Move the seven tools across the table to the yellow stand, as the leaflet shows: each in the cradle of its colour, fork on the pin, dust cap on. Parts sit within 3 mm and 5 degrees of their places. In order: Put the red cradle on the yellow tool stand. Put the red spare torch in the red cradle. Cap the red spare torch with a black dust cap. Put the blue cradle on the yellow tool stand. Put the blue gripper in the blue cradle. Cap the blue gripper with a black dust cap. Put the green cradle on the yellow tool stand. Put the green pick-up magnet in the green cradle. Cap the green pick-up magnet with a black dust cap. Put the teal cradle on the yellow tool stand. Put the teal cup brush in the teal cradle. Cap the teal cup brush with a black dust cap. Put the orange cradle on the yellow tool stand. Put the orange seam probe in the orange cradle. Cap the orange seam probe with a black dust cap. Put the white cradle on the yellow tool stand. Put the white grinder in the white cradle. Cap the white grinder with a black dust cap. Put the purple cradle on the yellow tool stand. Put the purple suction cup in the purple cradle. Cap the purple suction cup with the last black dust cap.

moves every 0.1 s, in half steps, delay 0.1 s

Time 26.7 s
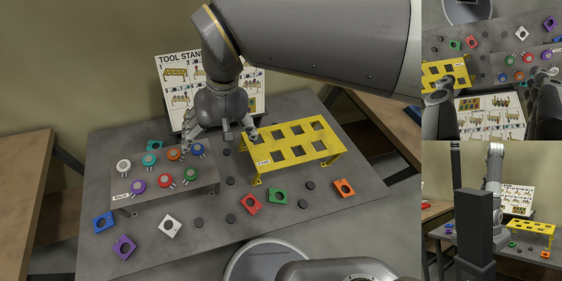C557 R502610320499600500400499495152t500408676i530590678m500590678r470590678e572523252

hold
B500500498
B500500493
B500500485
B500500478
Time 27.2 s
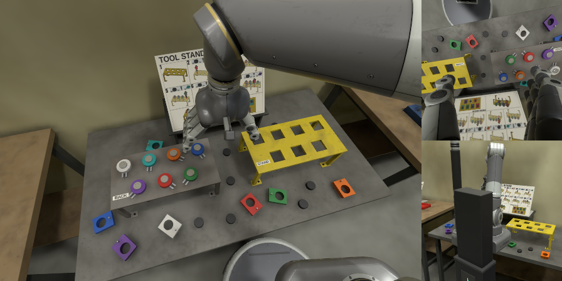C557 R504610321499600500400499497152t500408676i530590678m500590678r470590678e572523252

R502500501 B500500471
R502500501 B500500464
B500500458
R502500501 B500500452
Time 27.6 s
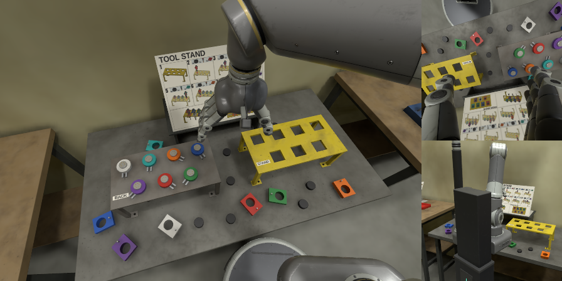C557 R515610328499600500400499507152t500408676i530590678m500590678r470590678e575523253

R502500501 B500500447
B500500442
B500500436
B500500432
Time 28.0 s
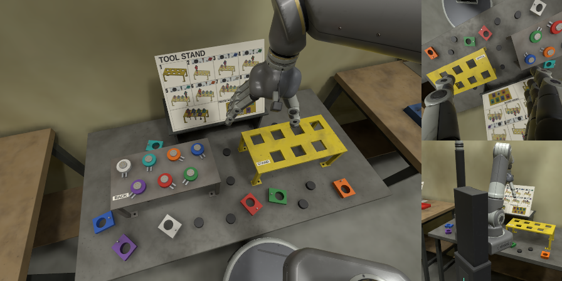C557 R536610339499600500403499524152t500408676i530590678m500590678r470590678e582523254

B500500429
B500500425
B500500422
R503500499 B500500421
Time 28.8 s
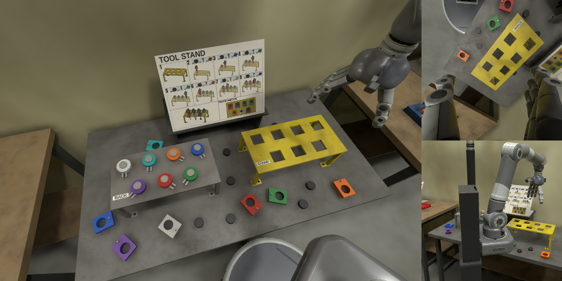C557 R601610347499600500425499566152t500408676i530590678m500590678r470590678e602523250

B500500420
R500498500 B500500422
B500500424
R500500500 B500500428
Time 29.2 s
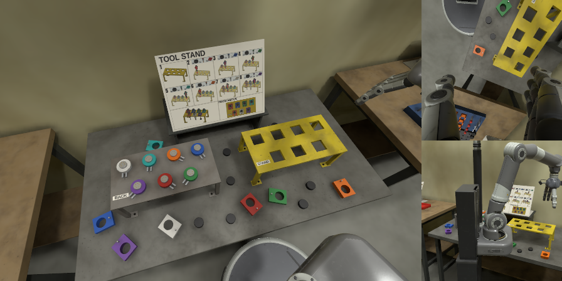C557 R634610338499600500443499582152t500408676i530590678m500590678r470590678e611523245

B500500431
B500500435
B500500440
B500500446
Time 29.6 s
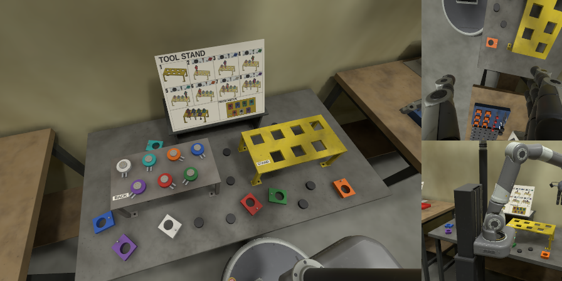C557 R659610325499600500462499592152t500408676i530590678m500590678r470590678e617523238

B500500451
R497500501 B500500457
B500500463
B500500470
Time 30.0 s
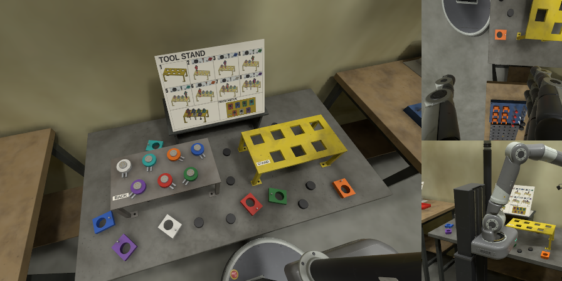C557 R675610313499600501476499597152t500408676i530590678m500590678r470590678e621523233

B500500477
B500500484
R497500501 B500500491
B498500497
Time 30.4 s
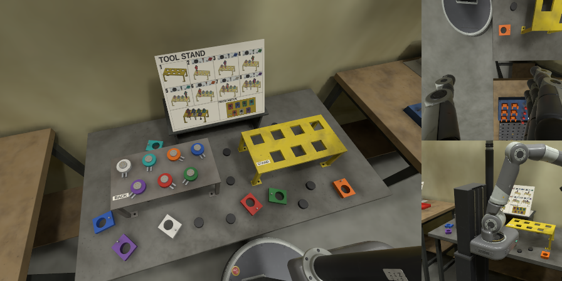C557 R681610307499600501482499598152t500408676i530590678m500590678r470590678e623523230

B488500500
B473500500
B459500500
B450500501
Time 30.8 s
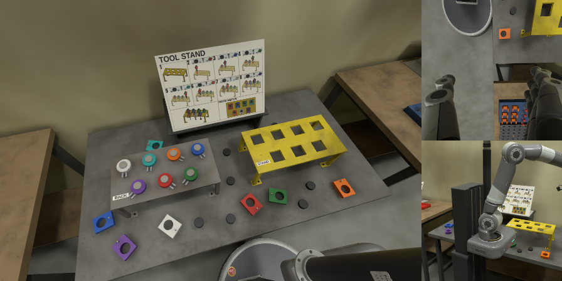C557 R676610306499600500483499598152t500408676i530590678m500590678r470590678e617523229

B447500501
B449500500
B456500500
B468500500
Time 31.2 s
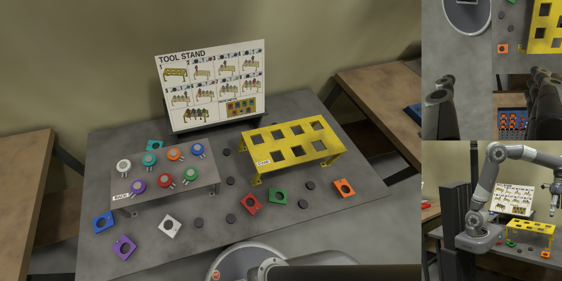C557 R650610302500600501482499598152t500408676i530590678m500590678r470590678e595523225

B483500500
R506502501
hold
hold
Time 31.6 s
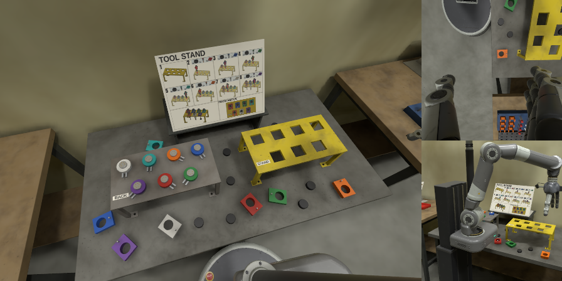C557 R644610301500600501482499598152t500408676i530590678m500590678r470590678e586523223

hold
hold
B500500504
B500500510
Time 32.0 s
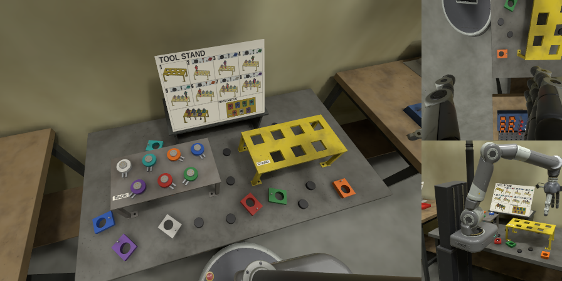C557 R644610301500600501482499598152t500408676i530590678m500590678r470590678e586523223

B500500516
B500500522
B500500529
B500500535
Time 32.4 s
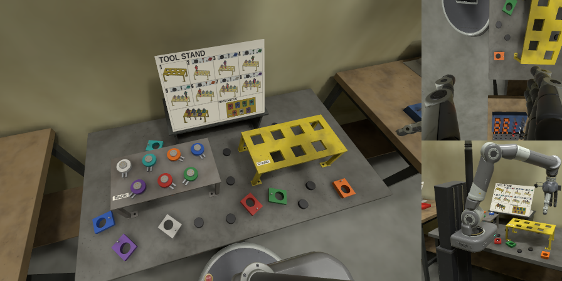C557 R639610306499600501477499597152t500408676i530590678m500590678r470590678e585523225

R497500501 B500500541
B500500546
B500500551
B500500556
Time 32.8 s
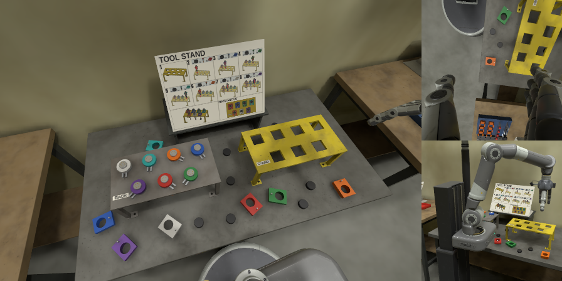C557 R626610316499600500466499594152t500408676i530590678m500590678r470590678e582523229

B500500560
B500500564
B500500568
B500500572
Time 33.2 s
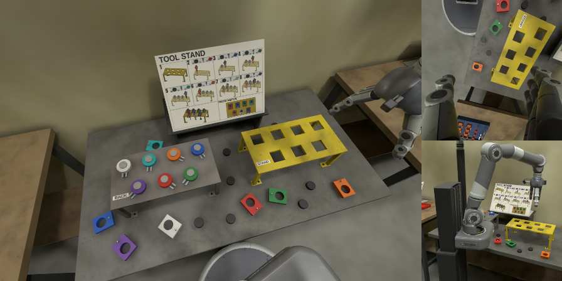C557 R601610330499600500447499585152t500408676i530590678m500590678r470590678e577523235

R497500501 B500500575
B500500577
B500500579
B500500581
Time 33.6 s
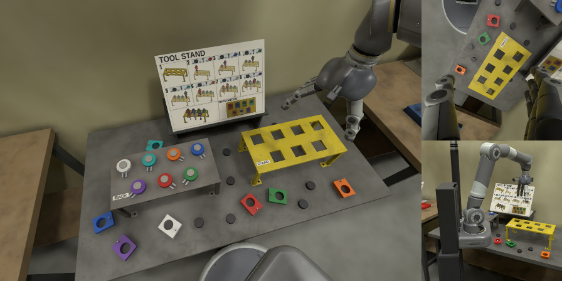C557 R570610339499600500428499570152t500408676i530590678m500590678r470590678e569523241

B500500582
B500500582
B500500583
B500500582
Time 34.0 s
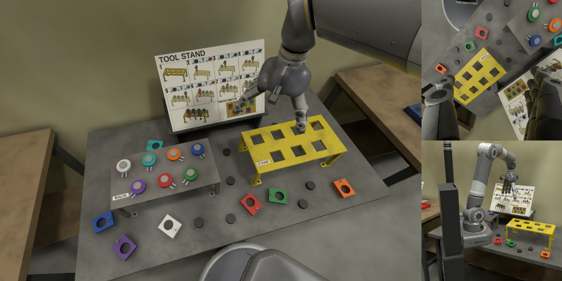C557 R535610340499600500413500549152t500408676i530590678m500590678r470590678e559523246

B500500581
B500500580
B500500577
B500500575
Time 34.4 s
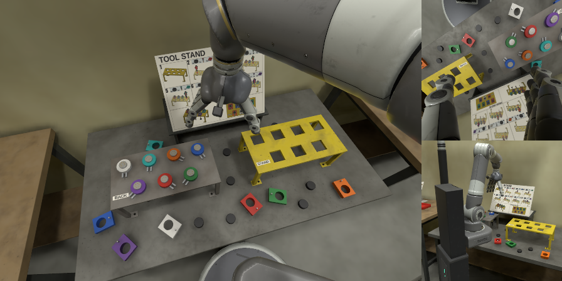C557 R502610333499600500403500526152t500408676i530590678m500590678r470590678e549523247

B500500572
B500500569
B500500565
R502500501 B500500561
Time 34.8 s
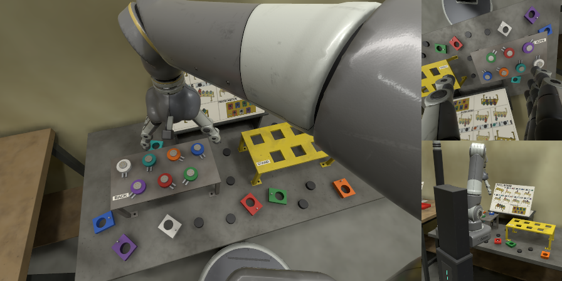C557 R475610319500600500400500504152t500408676i530590678m500590678r470590678e539523246

B500500557
B500500552
B500500546
R502498501 B500500541
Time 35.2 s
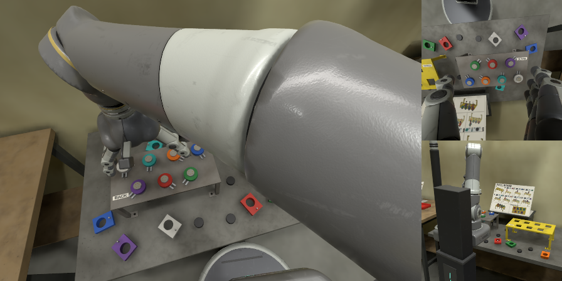C557 R456610305500600500401500487152t500408676i530590678m500590678r470590678e532523244

B500500535
R502500501 B500500529
B500500523
B500500517
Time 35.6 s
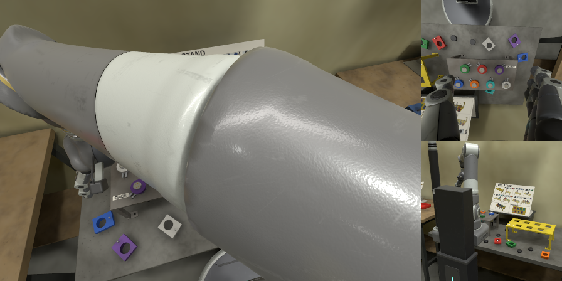C557 R447610295500600500403500477152t500408676i530590678m500590678r470590678e528523242

R501500503 B500500511
hold
R502500501
hold
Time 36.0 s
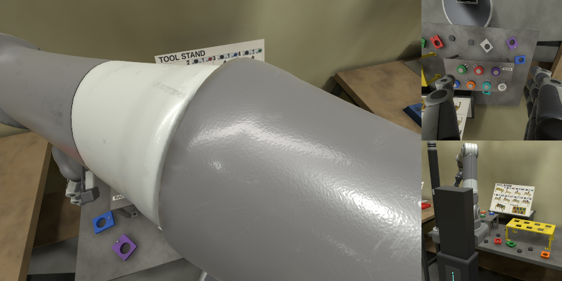C557 R444610293500600500403500474152t500408676i530590678m500590678r470590678e526523241

hold
hold
R519508502500498500500t500507500i500493500m500493500r500493500
R538516503500496500500t500512500i500488500m500488500r500488500
R560524508500496500500i500489500m500489500r500489500
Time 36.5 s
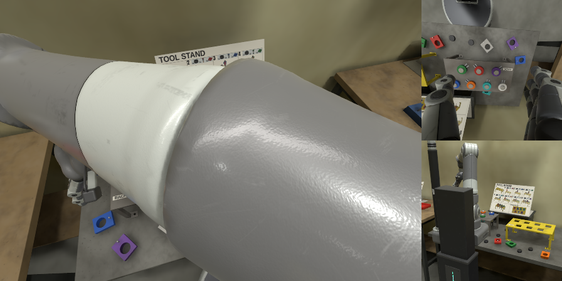C557 R446611293500600500404500473152t500409676i530589678m500589678r470589678e527523240

R576534511500494500500t500509499i500490499m500490499r500490499
R580538511500492500500t500507499i500489499m500489499r500489499
R581536509500494500500t500507500i500489500m500489500r500489500
R579536510500494500500t500507500i500488500m500488500r500488500
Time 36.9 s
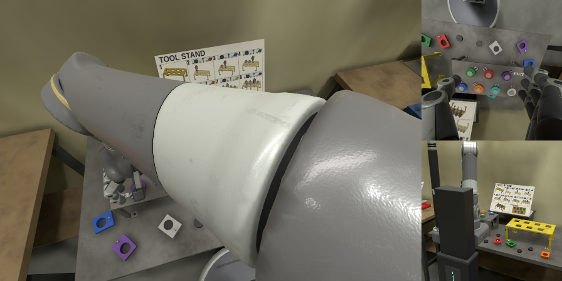C557 R461618295499600500405499469128t500422676i530573678m500573678r470573678e533520234

R579538510500492500500t500507500i500494500m500494500r500494500
R579538508499492497500t500508500i500495500m500495500r500495500
R579538508501494498500t500508499i500497500m500497500r500497500
R579538508500494500500t500499500i500498500m500498500r500498500
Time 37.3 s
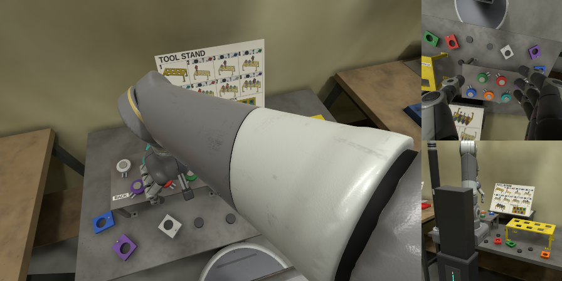C557 R479626297499600499407499463110t500430676i530563678m500563678r470563678e537519227

R579536508500494500500t500507501i500493500m500493500r500493500
R573532507501494498500t500504500i500499500m500499500r500499500
R561528505501494498500t500506500i500497500m500497500r500497500
R545522502t500502499i500502500m500502500r500502500
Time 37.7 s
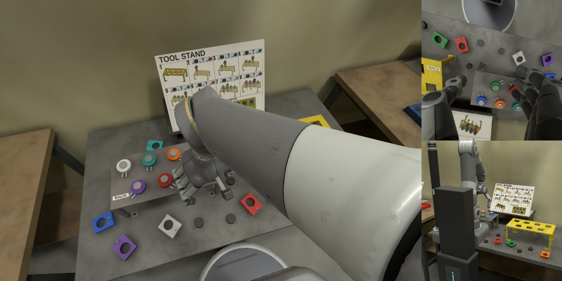C557 R497634299499600499409499459100t500435677i530558678m500558678r470558678e540519223

R532514503500498500500
R516508503
hold
hold
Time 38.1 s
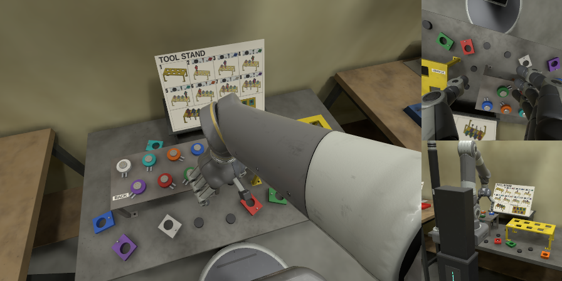C557 R504638300499600499410499457099t500437676i530560678m500560678r470560678e541519223

hold
R515508500501498498500
R535520500501494498500
R555530504500492500500
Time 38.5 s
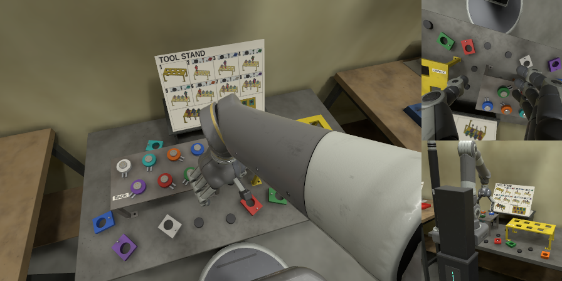C557 R505639300500600500410500456100t500437676i530560678m500560678r470560678e541519223

R569538508500490500500
R574540506500490500500
R573540503500488500500
R570544504501488498500
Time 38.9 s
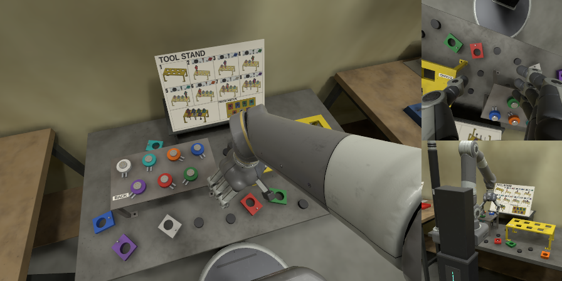C557 R519647301499600499414499450100t500437676i530560678m500560678r470560678e542519225

R565552506501490498500
R550562504501490498500
R539568500501490498500
R529568499501490498500
